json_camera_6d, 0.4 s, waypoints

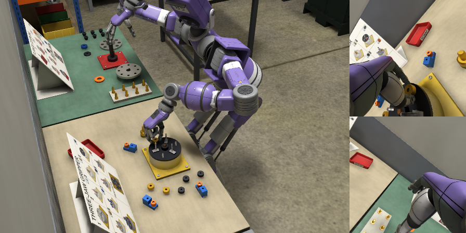R -246 -367 1834, 2 77 64, -90 29 -32, 96, tips 15 -12 123, 21 106 124, 4 106 125, -13 107 122. L -81 96 1644, 12 89 45, 92 -27 29, 11, tips 14 -29 124, 17 -65 125, 6 -44 63, -10 -42 57. Base. Camera 1211, -2 -77 -64
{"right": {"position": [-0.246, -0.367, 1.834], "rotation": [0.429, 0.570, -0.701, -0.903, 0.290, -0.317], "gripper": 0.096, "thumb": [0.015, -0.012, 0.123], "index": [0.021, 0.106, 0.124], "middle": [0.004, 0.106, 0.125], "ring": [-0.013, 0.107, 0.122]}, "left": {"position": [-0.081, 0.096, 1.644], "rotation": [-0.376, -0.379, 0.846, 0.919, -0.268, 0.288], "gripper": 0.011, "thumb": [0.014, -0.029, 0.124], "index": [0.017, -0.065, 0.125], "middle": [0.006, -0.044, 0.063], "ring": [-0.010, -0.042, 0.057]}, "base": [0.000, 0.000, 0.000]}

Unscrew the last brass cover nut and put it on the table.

{"right": {"position": [-0.246, -0.367, 1.834], "rotation": [0.429, 0.569, -0.702, -0.903, 0.290, -0.316], "gripper": 0.096, "thumb": [0.015, -0.012, 0.123], "index": [0.021, 0.106, 0.124], "middle": [0.004, 0.106, 0.125], "ring": [-0.013, 0.107, 0.122]}, "left": {"position": [-0.083, 0.096, 1.642], "rotation": [-0.934, 0.051, 0.355, 0.247, -0.624, 0.741], "gripper": 0.000, "thumb": [0.019, -0.049, 0.118], "index": [0.018, -0.045, 0.118], "middle": [0.006, -0.044, 0.063], "ring": [-0.010, -0.042, 0.056]}, "base": [0.000, 0.000, 0.000]}
